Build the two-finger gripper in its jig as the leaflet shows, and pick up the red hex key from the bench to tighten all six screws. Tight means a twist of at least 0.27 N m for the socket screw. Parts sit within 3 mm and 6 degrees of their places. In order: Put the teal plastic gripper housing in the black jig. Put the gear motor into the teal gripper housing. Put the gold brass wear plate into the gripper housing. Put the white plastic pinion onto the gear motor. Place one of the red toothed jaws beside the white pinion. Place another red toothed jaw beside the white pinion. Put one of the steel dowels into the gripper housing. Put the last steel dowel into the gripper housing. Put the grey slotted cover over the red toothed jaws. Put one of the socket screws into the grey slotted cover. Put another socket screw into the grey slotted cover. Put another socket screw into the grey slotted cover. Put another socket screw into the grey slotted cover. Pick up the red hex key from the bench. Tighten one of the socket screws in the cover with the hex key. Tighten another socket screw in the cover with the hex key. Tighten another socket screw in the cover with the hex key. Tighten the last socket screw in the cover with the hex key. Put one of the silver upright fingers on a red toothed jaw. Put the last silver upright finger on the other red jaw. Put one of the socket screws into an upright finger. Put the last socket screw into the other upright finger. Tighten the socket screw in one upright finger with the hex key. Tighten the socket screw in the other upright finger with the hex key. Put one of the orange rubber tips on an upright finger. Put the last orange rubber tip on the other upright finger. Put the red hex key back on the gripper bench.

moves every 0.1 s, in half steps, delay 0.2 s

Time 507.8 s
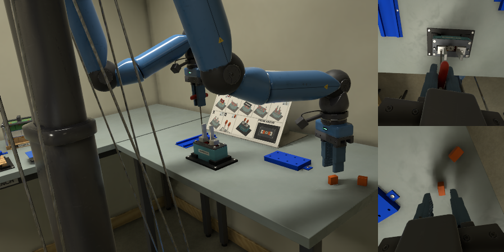C517 R590599454500600500524500403034e516523426 L503561525500600500530500405016e431524498

L499500498500602500500
L499500498502602499500
L500500500502604499500
L500500500500604500500
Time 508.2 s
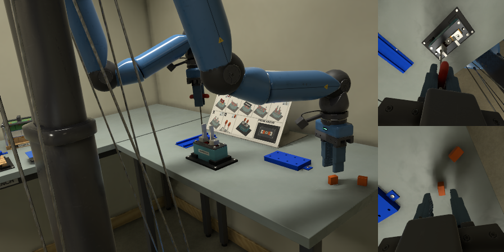C517 R590599454500600500524500403034e516523426 L503561525500600500453500412016e430524498

L500500500500602500500
L500500500500602500500
L500500500500602500500
L500500500500592500500
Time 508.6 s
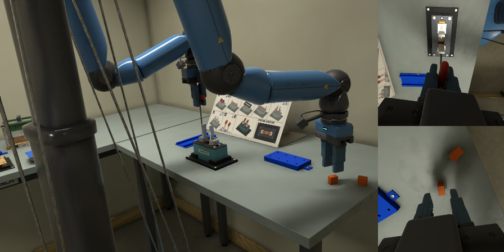C517 R590599454500600500524500403034e516523426 L503561525501600500404500471016e431524498

L500500500500576500500
L497500500500556500500
L497500500500540500500
L500498500500522500500
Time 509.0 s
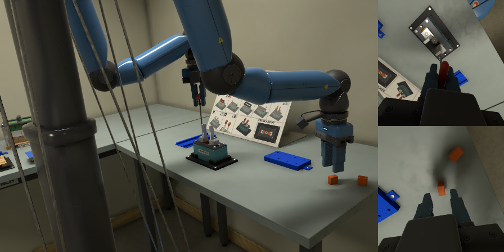C517 R590599454500600500524500403034e516523426 L503561524500600500406500535016e431524498

L500494500
L500492500
L500490500500496500500
L500494500500486500500
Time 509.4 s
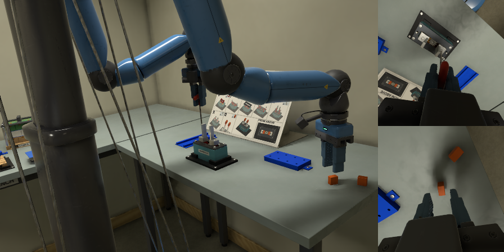C517 R590599454500600500524500403034e516523426 L503561524500600500412500548016e431524498

L500498500500472500500
L500500500500452500500
L500500500500434500500
L499500498500420500500
